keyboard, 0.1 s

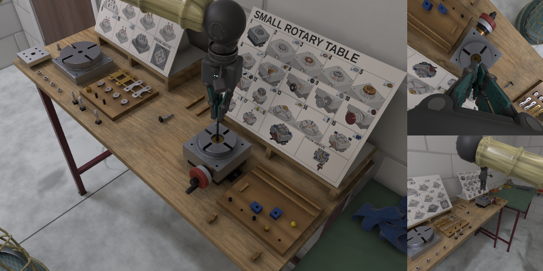R 41 601 680, 0 100 0, -92 0 39, 4. Base. Camera 1650, 0 71 70, 100 0 0

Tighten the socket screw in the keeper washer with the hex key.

> a1 f1 w1 q7 x4
